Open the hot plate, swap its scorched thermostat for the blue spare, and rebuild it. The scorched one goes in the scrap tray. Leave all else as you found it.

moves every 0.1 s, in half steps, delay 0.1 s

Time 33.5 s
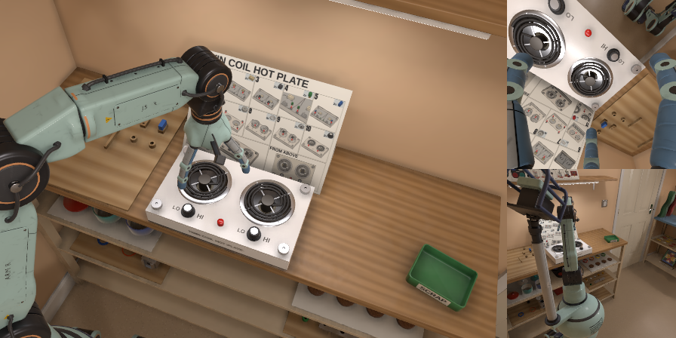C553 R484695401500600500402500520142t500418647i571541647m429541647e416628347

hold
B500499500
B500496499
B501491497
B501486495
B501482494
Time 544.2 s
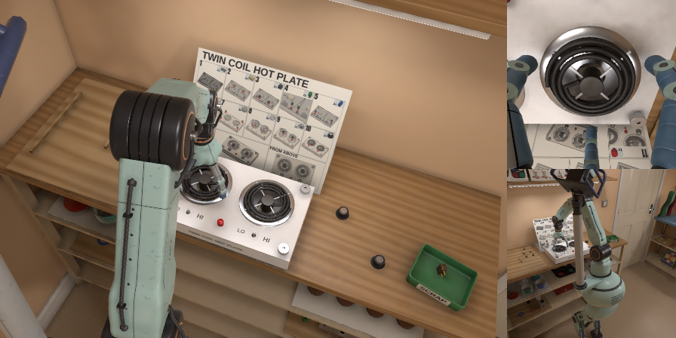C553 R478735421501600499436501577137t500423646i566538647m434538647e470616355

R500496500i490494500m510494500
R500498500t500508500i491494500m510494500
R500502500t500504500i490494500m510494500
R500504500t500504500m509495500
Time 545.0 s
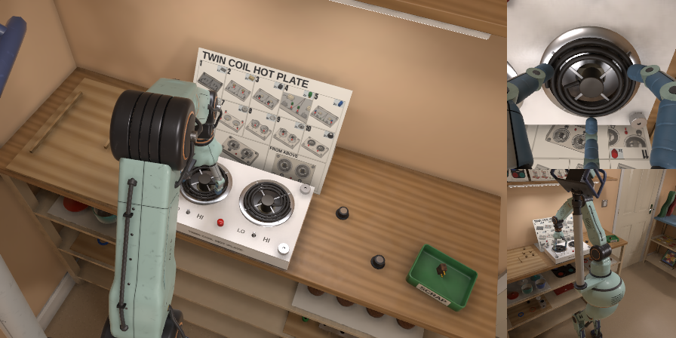C553 R478735421501600499436501577096t500443647i548528647m452528647e470616355

R500508500i498499500m502499500
R500508500t500511499i488493499m512493499
R500510500500500500500t500503500i501501500m498501500
Ri502501500m497502500
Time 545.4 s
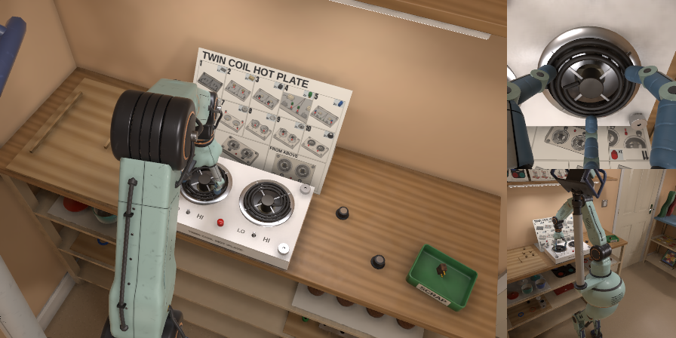C553 R478736421500600500436500577087t500448647i546526646m457524646e471617355

Rm493504500
Rt500498500i503502501m493504501
Rm492504501
R501506502m492504501
R500490500i503502501m491504500
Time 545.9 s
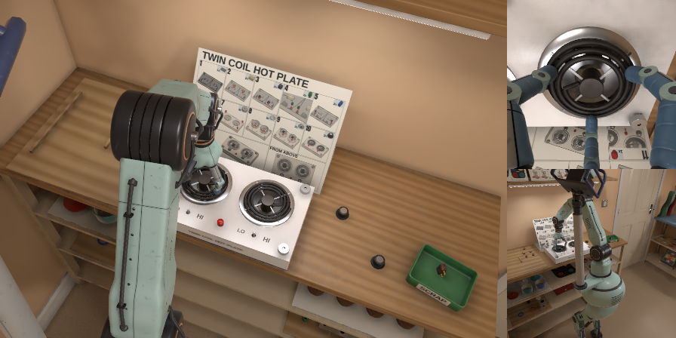C553 R478736421500600500436500577090t500446647i546527646m456526647e471617355

R500472500i504502501m492504500
R500460500i501500500m499500500
R500460500i499499500m503498500
R500476500i498499499m504498500
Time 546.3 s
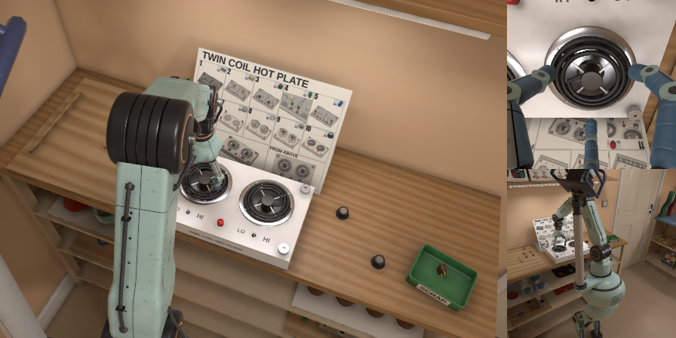C553 R478730421500600500436501577098t500446647i549528647m449529647e470615352

R501492502
R500500500m502499500
hold
R503500498t500504500i495497500m505497500
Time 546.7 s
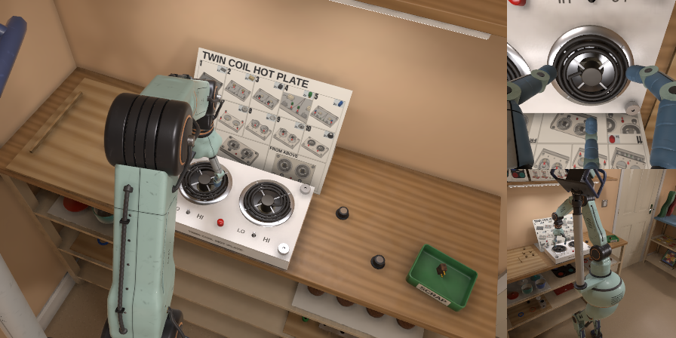C553 R478727421501600499436501577094t500446647i547527646m452527647e470614351

R521500492t500510500i489494500m510494500
R544500483t500511500i489494500m510494500
R578500471t500511500i490494500m510494500
R602498461t500512500i490494500m511494500
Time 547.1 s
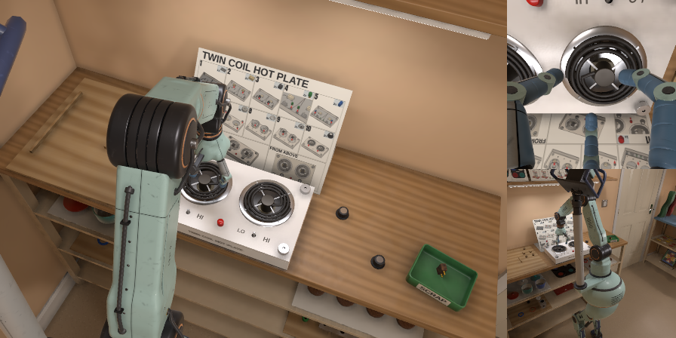C553 R485728418500600499436501577073t500455647i537522646m461522647e471614350

R615498454t500512500i490494500m511494500
R619500453t500503499i497498499m503498499
R619506453t500510497i488493496m512493496
R619510453t500503499i497498499m504498499
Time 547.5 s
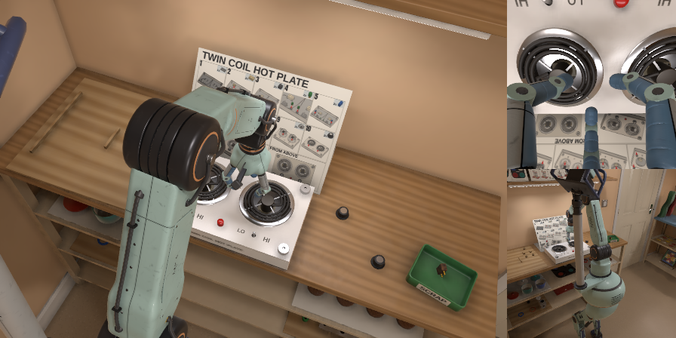C553 R510727408500600500436500577052t500466646i529517646m470517646e478613346

R620514455t500511497i488493496m513493496
R619516453t500500501i502501502m499501502
R619516453t500504499i495497499m506497499
R619516453t500496502i505503503m495503503
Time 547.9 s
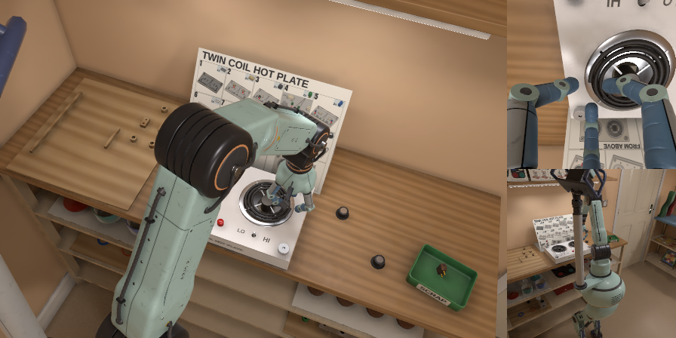C553 R536730398499600500436500577035t500473645i522512644m479512645e488616346

R619520453
R618524454
R616526456
R616530456
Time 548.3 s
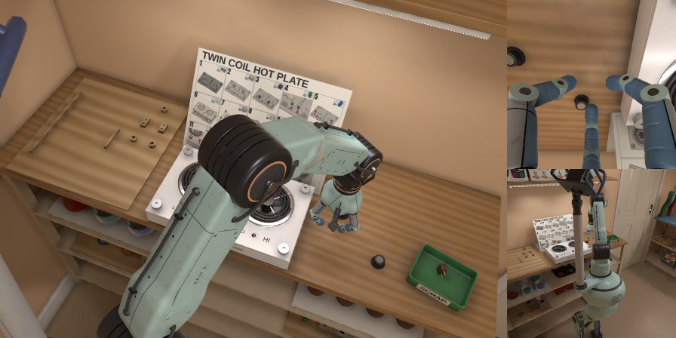C553 R562735388499600500436500577042t500470646i525514646m475514647e502622347

R613532455
R608532459
R585526468
R558518478
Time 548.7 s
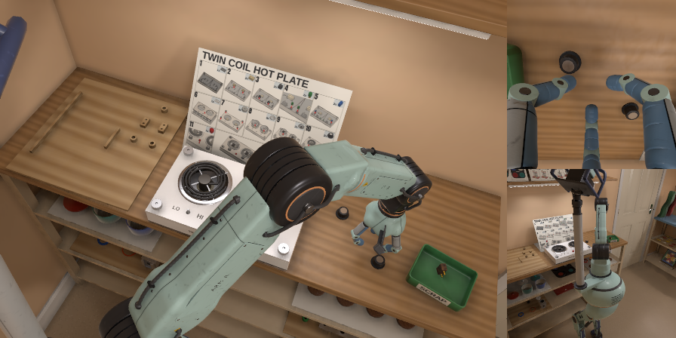C553 R586741379499600500436500577043t500470646i525515647m475515647e518632346

R527508490
R508502497
hold
hold
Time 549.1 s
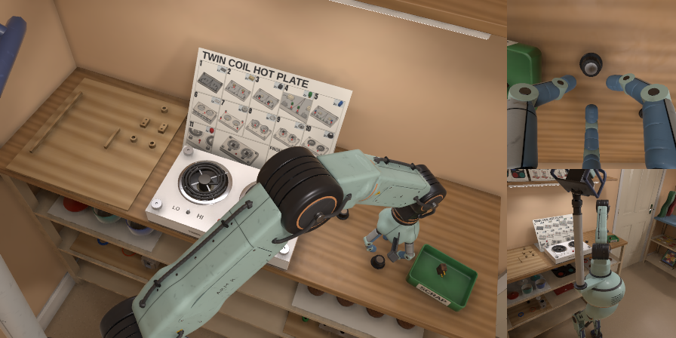C553 R591743377500600500436500577043t500470646i525515647m475515647e523637345

R496512491
R493526480502500499500
R492534479
R493538480
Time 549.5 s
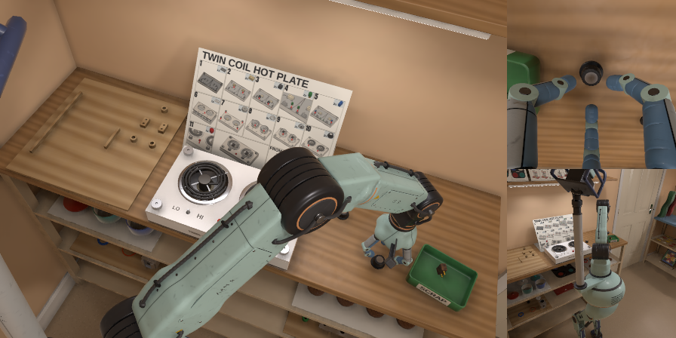C553 R590747374500600500436500577043t500470646i525515647m475515647e523636345

R496532488
R499520498
hold
R500502500
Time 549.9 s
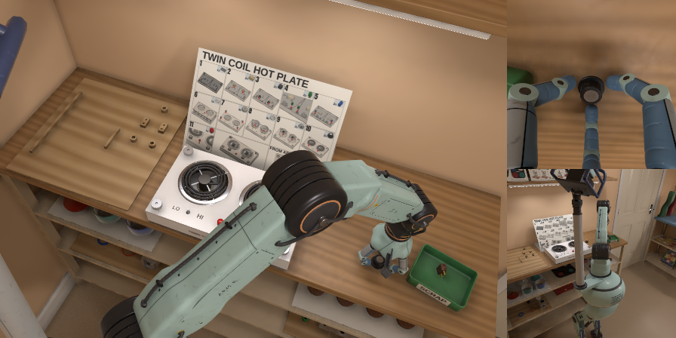C553 R589753372500600500436500577043t500470646i525515647m475515647e524638344

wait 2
Rt500505500i495497500m506497500
Rt500511500i490494500m511494500
Rt500511500i490494500m511493500
Rt500511500i490494500m507495499
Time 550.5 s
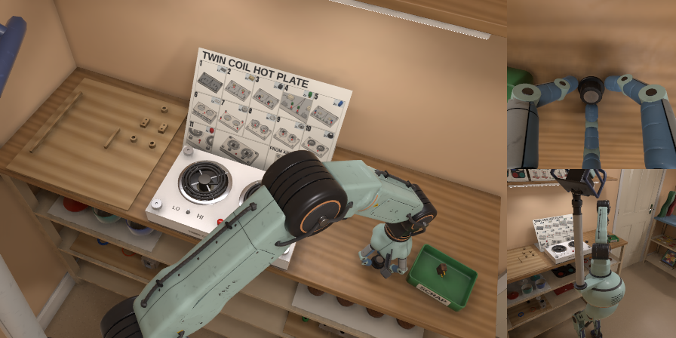C553 R589753372500600500436500577034t500475646i522513647m479513647e524638344

Rt500499500i499499499m502499499
Rt500504498i493496496m508495496
Rt500509495i487492492m514492492
Rt500514494i483491491m518490490
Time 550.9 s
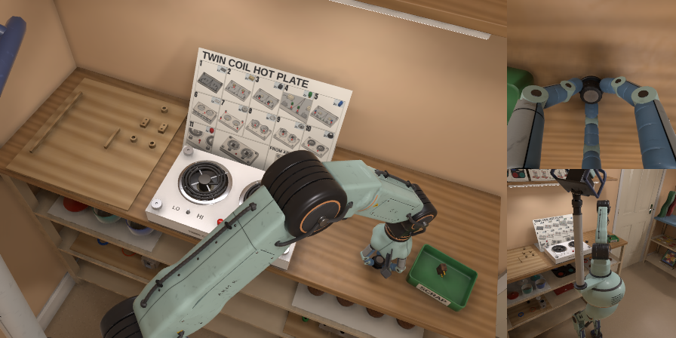C553 R589752372500600500436500577025t500479647i517510647m483510647e524638344

R500498500t500513494
R500486500
R499472498i484491491
R499466498
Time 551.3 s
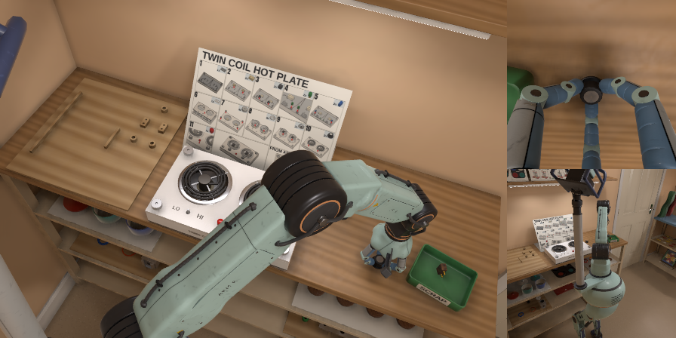C553 R589751372500600500436500577023t500480646i517510646m484509647e524638344

R499468498
R502480499500500503500
R500494500
hold
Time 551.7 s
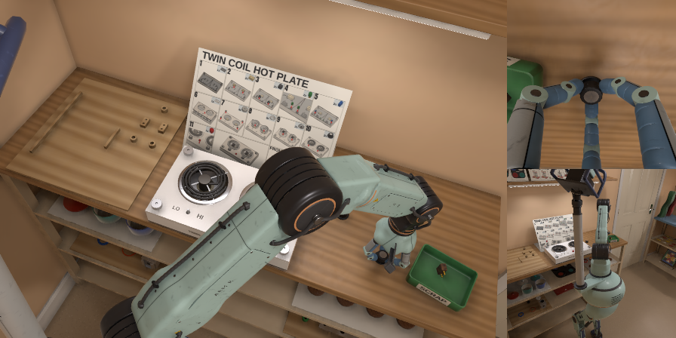C553 R589745372500600500436500577023t500480646i517510646m484509647e522635343

hold
R478494504
R451488508
R422482515
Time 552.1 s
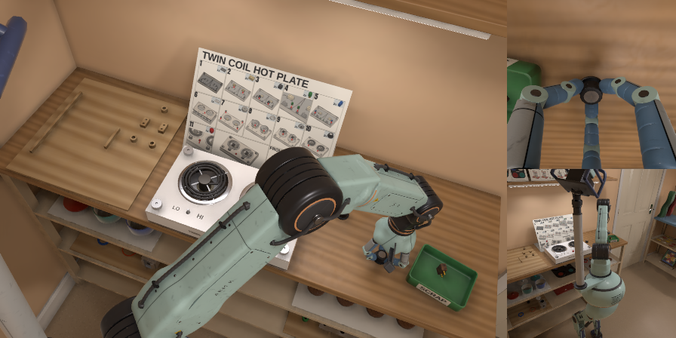C553 R587745372499600500436499577023t500480646i517510646m484509647e521634343

R395476519500498500500
R380472522
R379472521
R378472522
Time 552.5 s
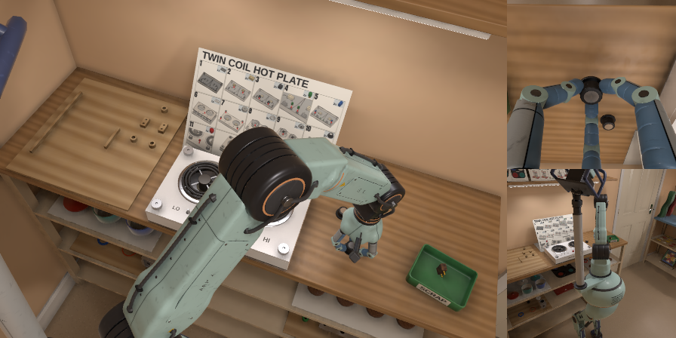C553 R566740376500600500436500576023t500480646i517510646m484509647e507622343

R376470523
R376470523500498503500
R378472522
R382472521
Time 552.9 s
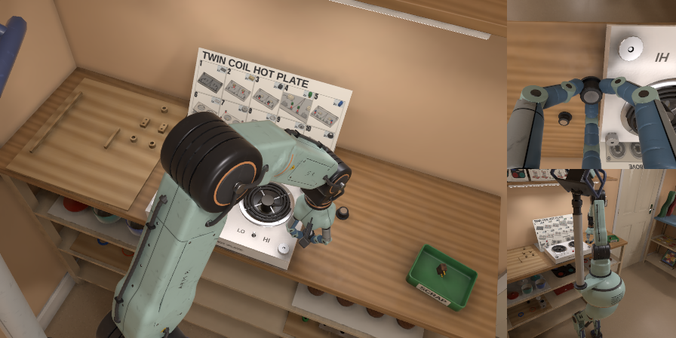C553 R539733381501600500435500576023t500480646i517510646m484509647e489613339

R389474521
R410480516
R438486513
R470492507
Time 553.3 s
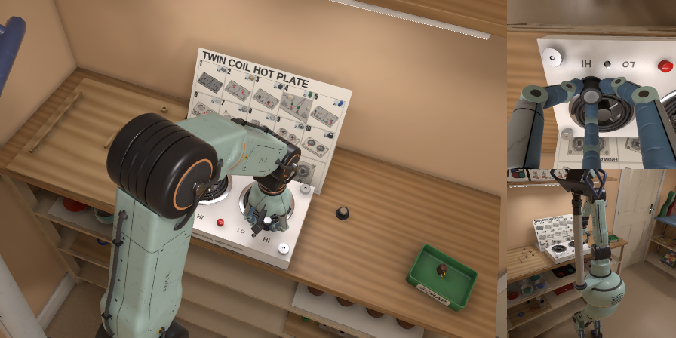C553 R516728384501600500435500576023t500480646i517510646m484509647e476607333

hold
R500500500
hold
hold
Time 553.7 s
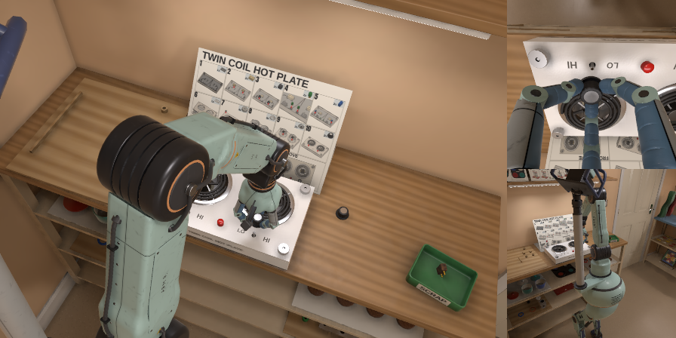C553 R512727385500600500435500576023t500480646i517510646m484509647e475607332

R496508495500498500500
R493520487
R492528486
R493532487
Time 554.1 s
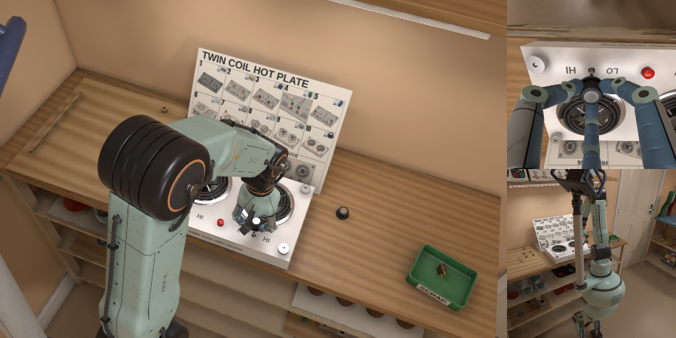C553 R511730383500600500434500575023t500480646i517510646m484509647e475607332

R496530491
R500522497
R500514500
R500508500
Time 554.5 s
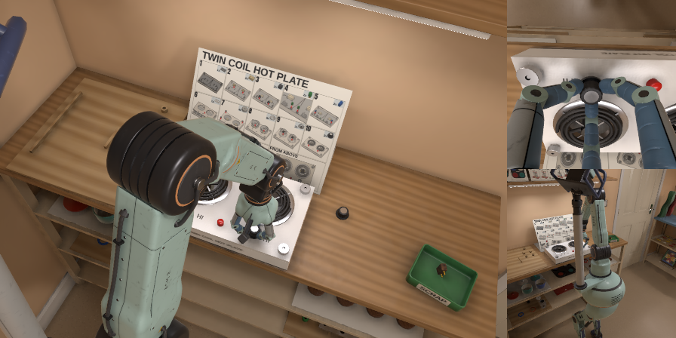C553 R511736382500600500434500575023t500480646i517510646m484509647e477608334

R500504500
hold
hold
R500504500
R500508500
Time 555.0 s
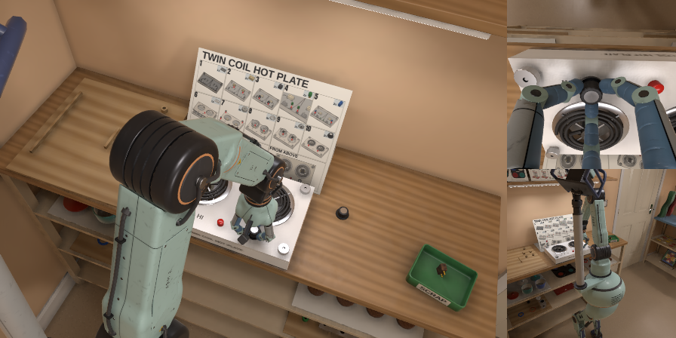C553 R511736382500600500434500575023t500480646i517510646m484509647e477608335

R500510500
R500510500
Ri484490491m516490491
R500508500
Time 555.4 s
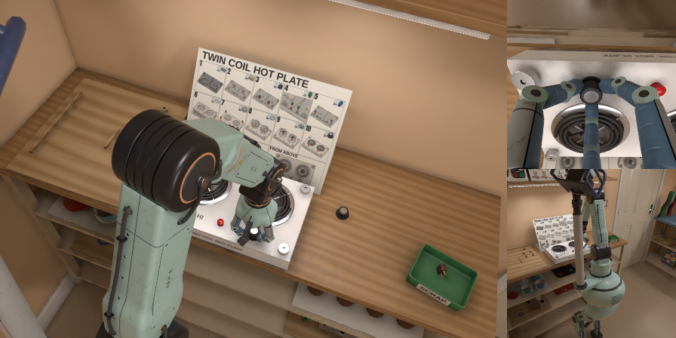C553 R510738382500600500434499575023t500480646i517510646m484509646e478609336

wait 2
R500510500t500507497i492495496m508495496
Rt500501500i499500500m501500500
Rt500498500i502501500m498501500
R500508500t500496500i504502500m496502500
Rt500491500i509505501m490506501
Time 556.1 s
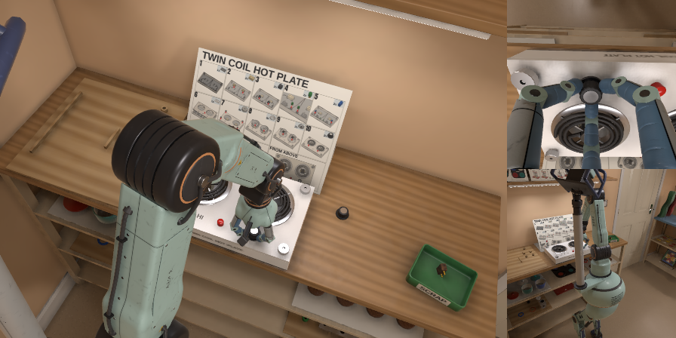C553 R510738382500600500434499575024t500479646i517510646m484510646e478609336

R500502500t500490500i510506501m489506500
R500482500t500490500i509506501m492505500
R503462500t500498500i503502500m492504500
R514446505i499500500m497501500
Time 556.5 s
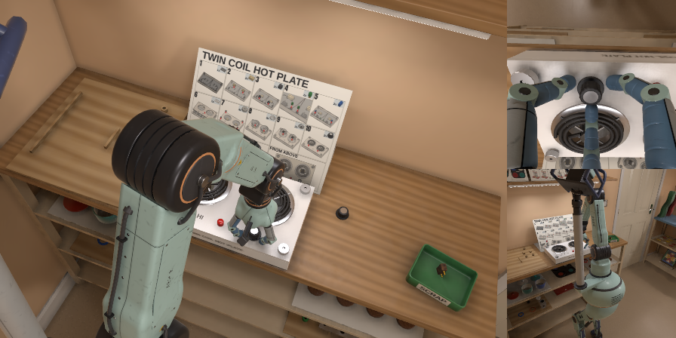C553 R510737382500600500434500575045t500469646i527515646m475515646e477608335

R529442513t500503500m501499500
R557464528
R584494541
R598516547
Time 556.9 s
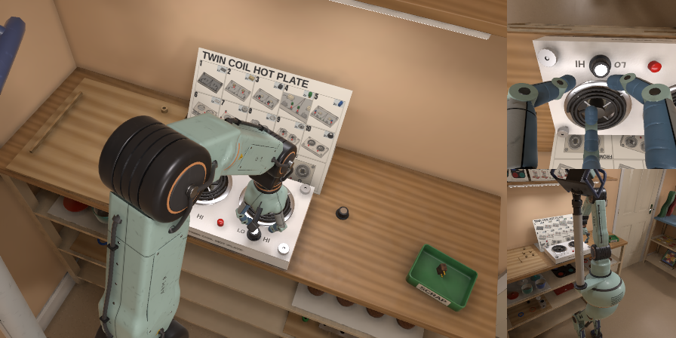C553 R517726385500600500434499575045t500470646i526515646m473515646e477607333

R604522551
R605524550
R605526550
R605532550
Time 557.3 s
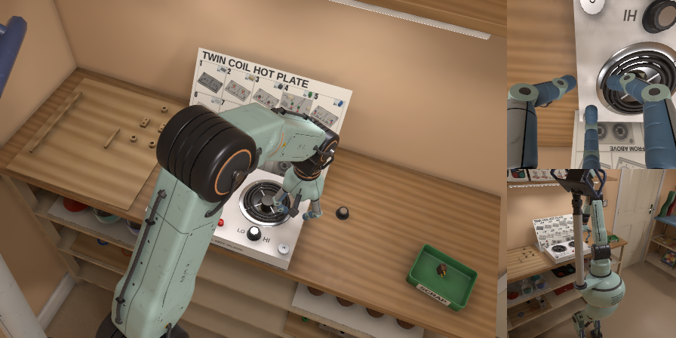C553 R539730396499600500434499575044t500470646i526515646m474515646e491616346

R602536549
R596540547
R590542543
R569536534502500496500
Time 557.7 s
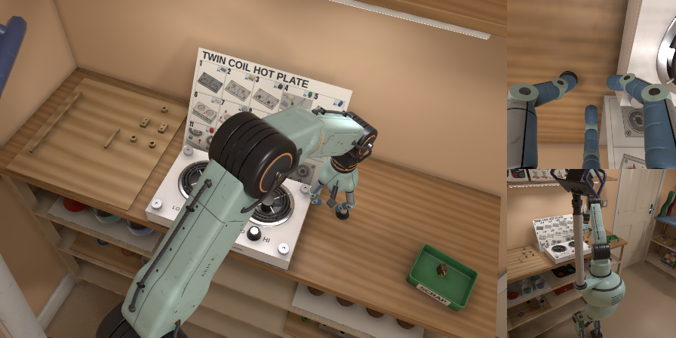C553 R561738407499600500434499575044t500470646i526515646m474515646e507631356

R546526523
R524512512
hold
hold
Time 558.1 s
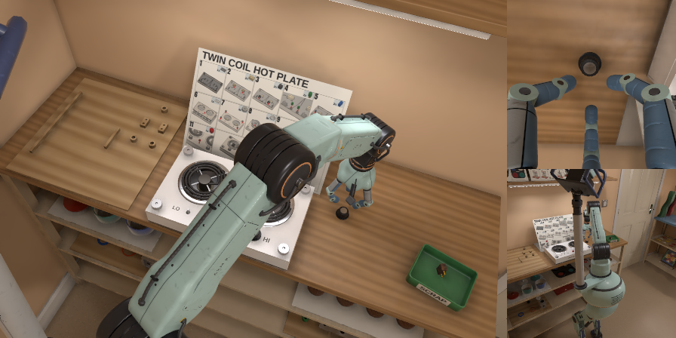C553 R572743412500600500434500575044t500470646i526515646m474515646e514641361

hold
R496512488
R492524476
R493534473500502500500
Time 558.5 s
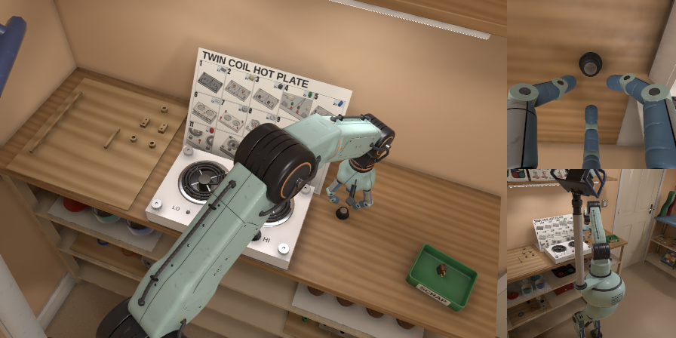C553 R572744411500600500434500575044t500470646i526515646m474515646e514641360

R495538479
R497532490
R499520498
R497510500
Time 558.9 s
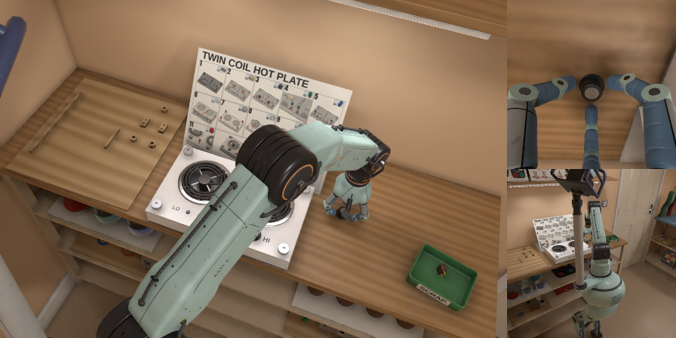C553 R571751407500600500435500576044t500470646i526515646m474515646e515641360

hold
hold
hold
Rt500505500i495497500m504498500
Rt500511500i490494500m509495500
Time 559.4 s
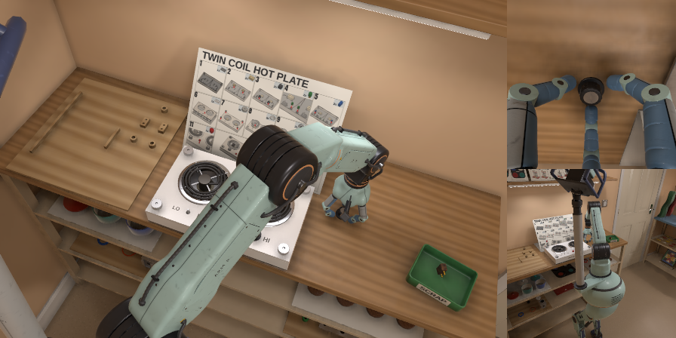C553 R571753407500600500435500576044t500470646i526515646m474515646e515641360

Rt500511500i490494500m510495500
Rt500511500i490494500m510495500
Rt500501500i498499499m501499500
Rt500504497i492496495m507496496
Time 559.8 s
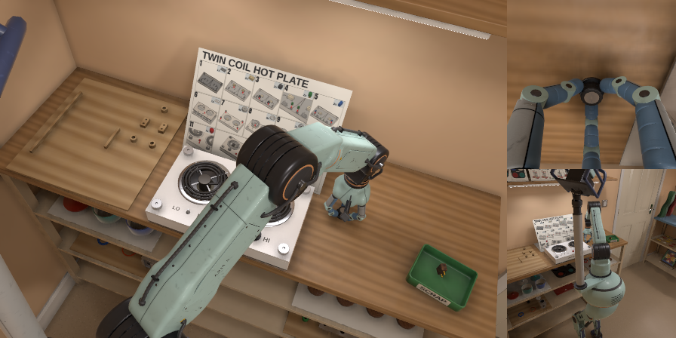C553 R571753407500600500435500576025t500480647i518510647m482511647e515641360

Rt500509494i486492491m513492492
Rt500512494i484491491m516491491
R500498500i485492492m515492492
R500484500
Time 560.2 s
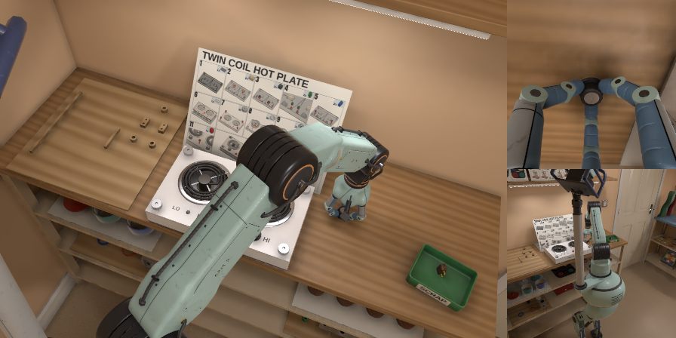C553 R571753407500600500435500576023t500481645i517509646m482510646e515641360

R500472500
R500466500
R500468500498500501500
R502480499
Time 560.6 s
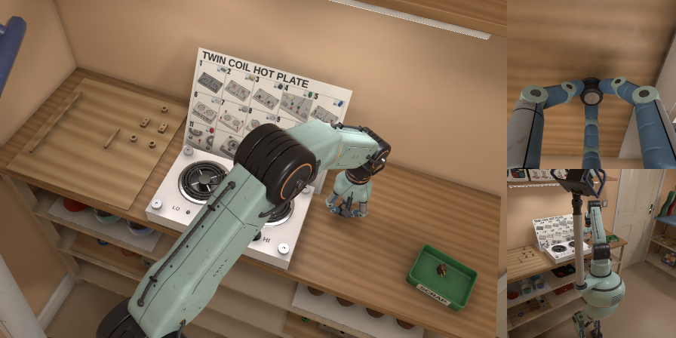C553 R571748407500600500435500576023t500481645i517509646m482510646e514639359

R503494500
hold
hold
R479490498
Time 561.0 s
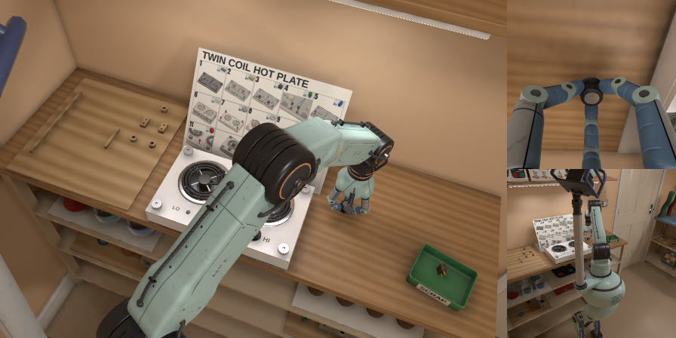C553 R571745407500600500435500576023t500481645i517509646m482510646e514638359

R456476497
R428460496
R406448494500498500500
R393442491
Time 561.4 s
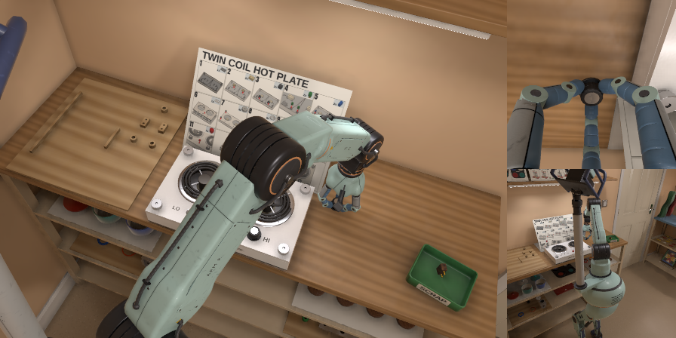C553 R562740406500600500435500576023t500481645i517509646m482510646e507632357

R388446492
R384454493
R381464492
R377470490
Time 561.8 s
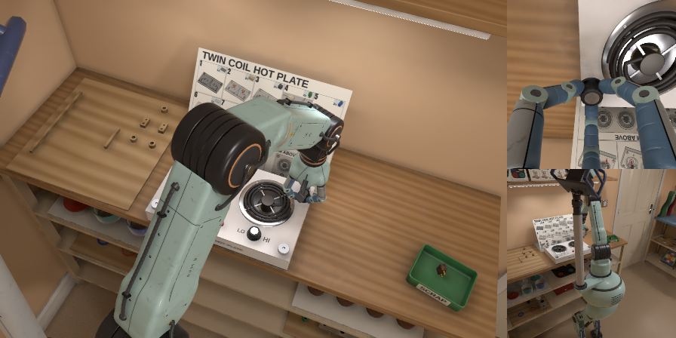C553 R538729404501600500434500575023t500481645i517509646m482510646e491618349

R375476491
R375480491
R375484491
R375496491500498503500
